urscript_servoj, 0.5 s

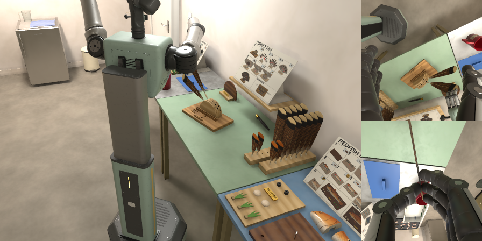R joints 100 -5 -133 27 -64 54 -12, 730 -67 341, 1 23 -97, -82 55 12, 0, tips 0 -9 144, 23 5 146, 0 6 146, -23 7 146. L joints 151 30 -128 106 -76 48 -17, 479 201 563, 0 0 -100, 99 16 0, 126, tips 0 76 145, 23 -74 147, 0 -74 147, -23 -74 147. Torso joints 941. Base. Camera -1193 -636 1120, 80 26 -54, 32 -95 1
servoj([1.7489, -0.0853, -2.3235, 0.4689, -1.1189, 0.9383, -0.2162]) # right
rq_move(255) # right
set_thumb([0.000, -0.009, 0.144]) # right
set_index([0.023, 0.005, 0.146]) # right
set_middle([0.000, 0.006, 0.146]) # right
set_ring([-0.023, 0.007, 0.146]) # right
servoj([2.6379, 0.5281, -2.2283, 1.8474, -1.3333, 0.8385, -0.2979]) # left
rq_move(0) # left
set_thumb([0.000, 0.076, 0.145]) # left
set_index([0.023, -0.074, 0.147]) # left
set_middle([0.000, -0.074, 0.147]) # left
set_ring([-0.023, -0.074, 0.147]) # left
set_torso([0.941])
set_base([0.000, 0.000, 0.0000])

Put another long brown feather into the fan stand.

servoj([1.7425, -0.0943, -2.3464, 0.4573, -1.0981, 0.9677, -0.2067]) # right
set_thumb([0.000, -0.003, 0.141]) # right
set_index([0.023, 0.001, 0.145]) # right
set_middle([0.000, 0.003, 0.145]) # right
set_ring([-0.023, 0.004, 0.146]) # right
set_base([0.000, 0.000, -0.0001])
